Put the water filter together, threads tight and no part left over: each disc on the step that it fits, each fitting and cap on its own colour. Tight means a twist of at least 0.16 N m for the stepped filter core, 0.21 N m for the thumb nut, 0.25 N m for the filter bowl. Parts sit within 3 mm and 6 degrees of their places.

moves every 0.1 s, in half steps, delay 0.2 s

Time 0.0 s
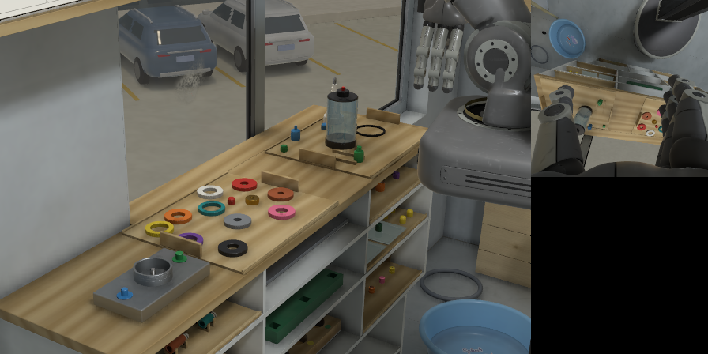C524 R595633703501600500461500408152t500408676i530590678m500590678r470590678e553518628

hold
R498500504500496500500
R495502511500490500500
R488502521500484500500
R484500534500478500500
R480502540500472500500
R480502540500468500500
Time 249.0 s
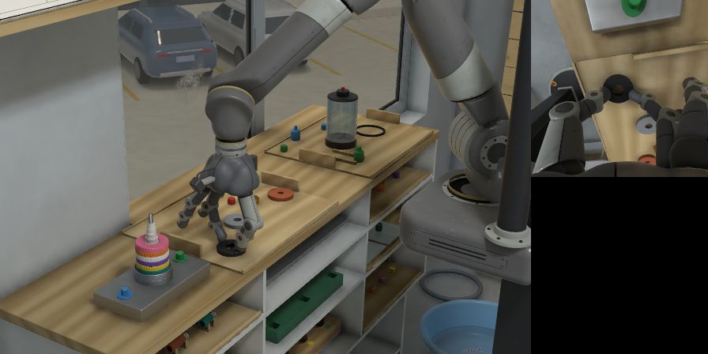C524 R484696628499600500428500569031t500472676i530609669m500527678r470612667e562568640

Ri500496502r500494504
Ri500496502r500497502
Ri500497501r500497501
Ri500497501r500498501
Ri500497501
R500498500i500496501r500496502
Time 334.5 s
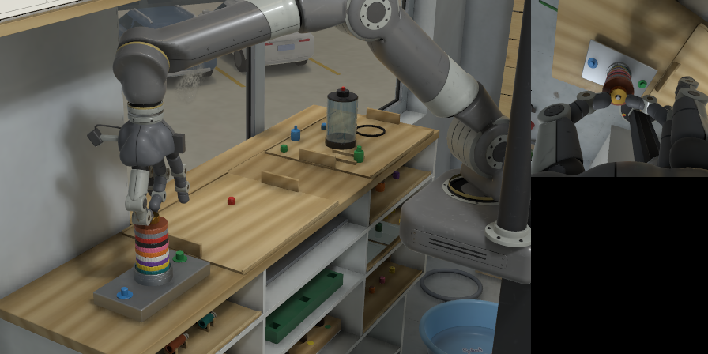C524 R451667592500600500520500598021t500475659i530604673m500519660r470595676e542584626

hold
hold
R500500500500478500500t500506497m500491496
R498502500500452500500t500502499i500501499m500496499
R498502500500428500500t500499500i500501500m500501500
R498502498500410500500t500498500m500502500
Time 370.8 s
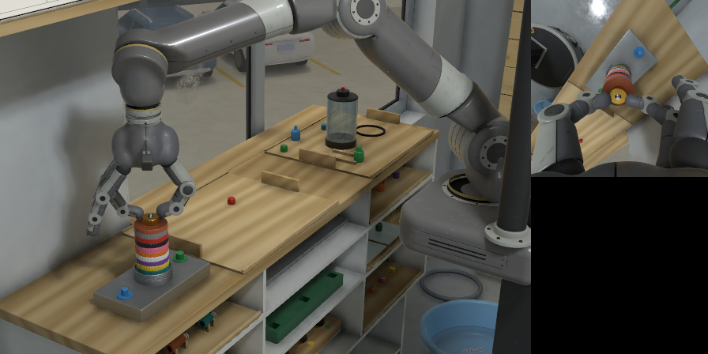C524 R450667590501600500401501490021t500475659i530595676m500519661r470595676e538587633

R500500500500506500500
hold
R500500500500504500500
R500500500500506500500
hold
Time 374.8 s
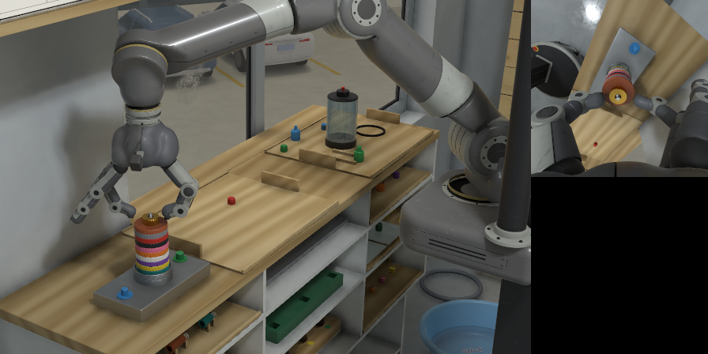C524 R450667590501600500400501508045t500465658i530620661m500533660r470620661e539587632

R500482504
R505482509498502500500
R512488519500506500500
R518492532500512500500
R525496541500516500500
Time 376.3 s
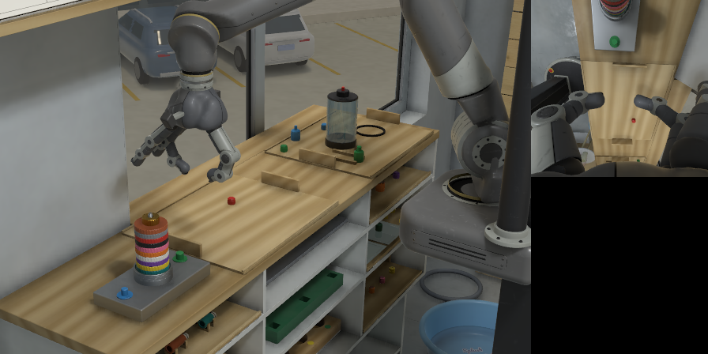C524 R471664632499600499420500560045t500464658i530624657m500533660r470625657e567565648

R543490576500534498500
R542488574502536498500
R545484575502536498500
R543484576500534498500
R543484576500534500500
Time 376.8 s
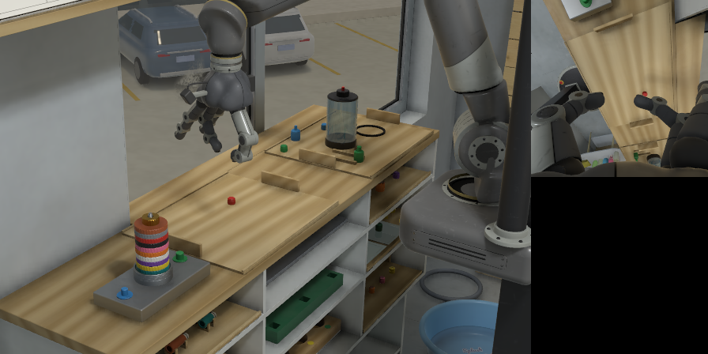C524 R483661654499600499445500584045t500464658i530624657m500533660r470625657e579561651

R543486576502536500500
R542486574502536498500
R540488574500534498500
R542488574500534500500
R544484572500534500500
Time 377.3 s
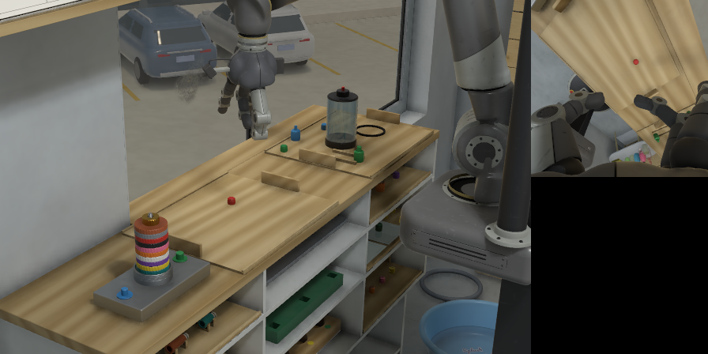C524 R494657673499600500474500596045t500464658i530624657m500533660r470625657e586559652

R544482574500536498500
R545486575502536498500
R542490572502534498500
R542492568500534500500
R540492568500536500500
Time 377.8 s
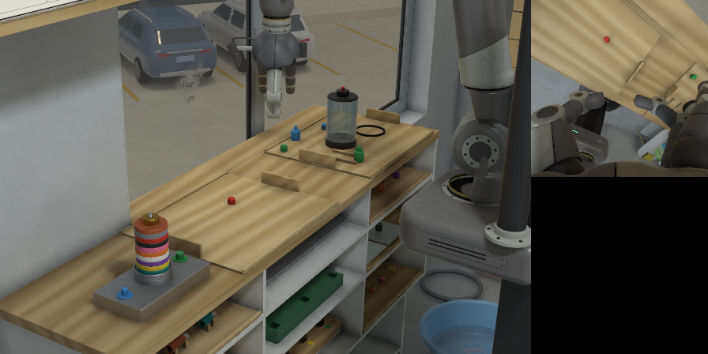C524 R506653694499600500508501600045t500464658i530624657m500533660r470625657e593558653

R542494568502536498500
R544496568502534498500
R548498569500534500500
R550498569500534500500
R550500569502534500500
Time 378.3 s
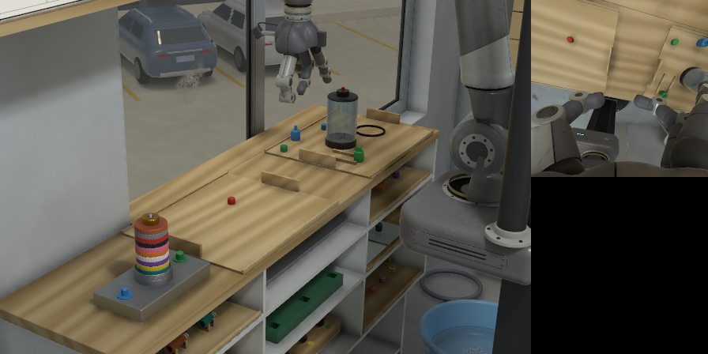C524 R519651715499600500544501590045t500464658i530624657m500533660r470625657e594558656

R548500569502536500500
R546498569500536498500
R548496569500534498500
R550498569502534500500
R548498571502536500500
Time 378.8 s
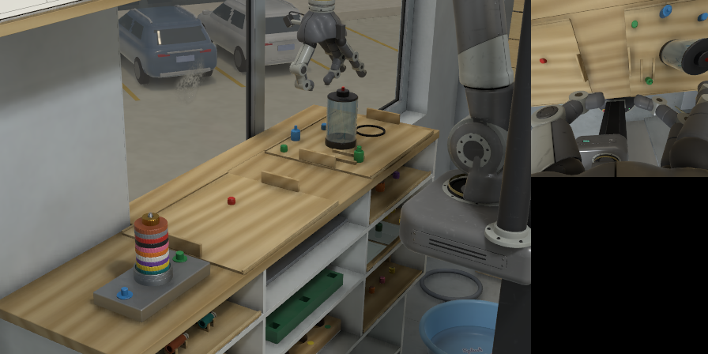C524 R532651733499600500570501572045t500464658i530624657m500533660r470625657e593558660

R544498572500536500500
R540500572500534500500
R540500572502534500500
R540498572502536500500
R542500574500536500500
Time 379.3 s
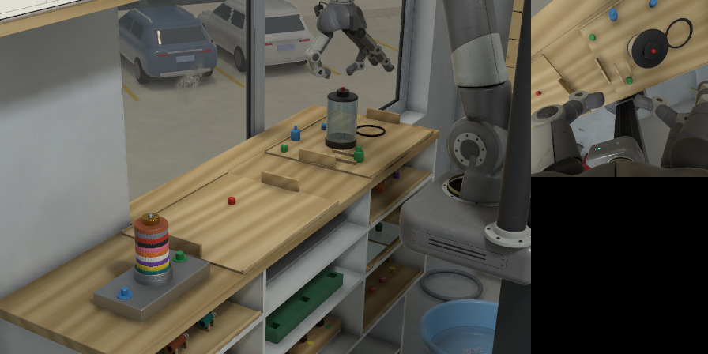C524 R545650753499600500590501544045t500464658i530624657m500533660r470625657e589560667

R547504579500534500500
R549510581502534500500
R551516581502532500500
R551524581502530500500
R549534581502526500500
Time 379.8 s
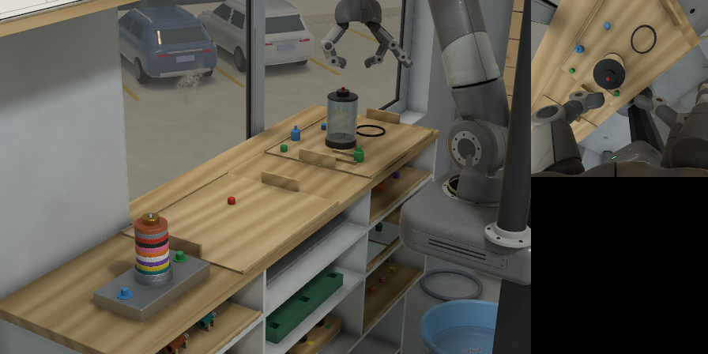C524 R557651774500600500599500511045t500464658i530624657m500533660r470625657e583566681

R544544574502524500500
R536552556502518500500
R526560537502512500500
R514570521502508500500
R505576509502504500500
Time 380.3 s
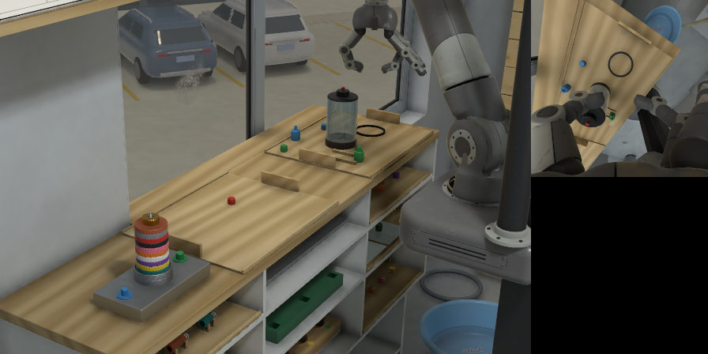C524 R570663796500600499599500485045t500464658i530624657m500533660r470625657e578578700

R498568502
R496554498
R496544496
R498536496
R500528498
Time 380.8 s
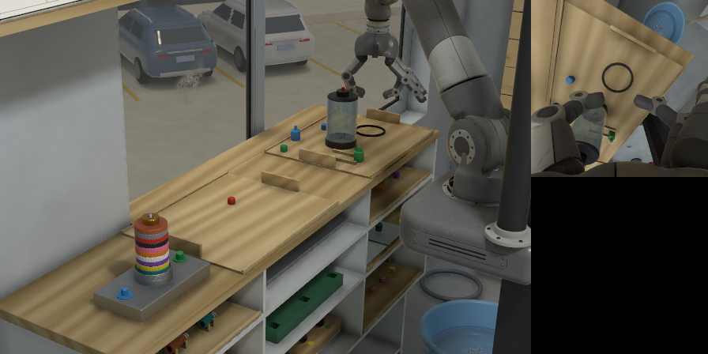C524 R571680798500600500598500482045t500464658i530624657m500533660r470625657e576582704

R500520500
R500514500
R500508498
hold
R500500500
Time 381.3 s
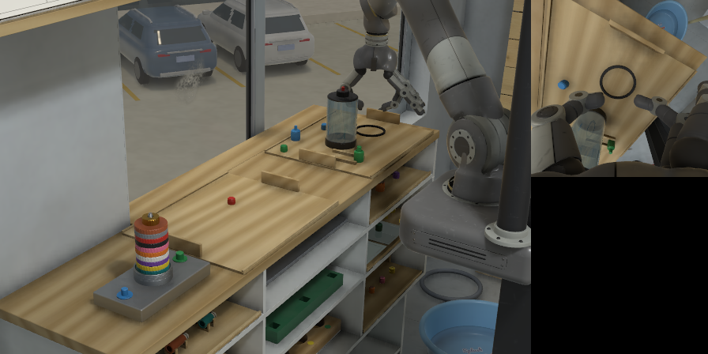C524 R571688798500600500598500482045t500464658i530624657m500533660r470625657e575584706

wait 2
Rt500498502m500502502
Rt500490511m500514512
Rt500466520m500535519
Rt500455517m500543516
Rt500457508m500537507
Rm500522500
